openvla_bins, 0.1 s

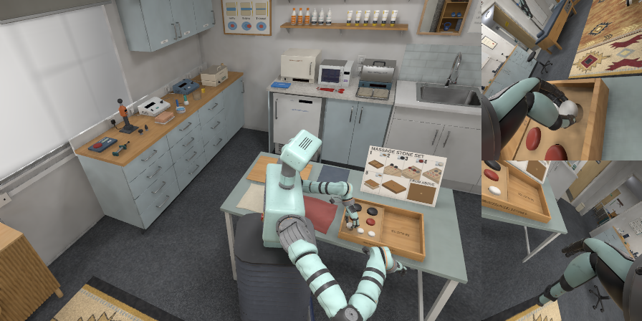R 615 474 1192, 7 82 57, 96 -20 18, 81, tips 13 -10 103, 18 89 104, 3 90 105. L 601 350 1591, 6 82 57, -44 -49 75, 26, tips 13 -19 104, 19 -57 106, 4 -58 105. Base. Camera 1296, -6 -82 -57

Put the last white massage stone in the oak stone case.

128 128 128 128 128 128 255 128 128 128 128 128 128 128 128 128 129 133 131 128 128 128 36 128 128 128 128 128 128 128 128 128 128 128 128
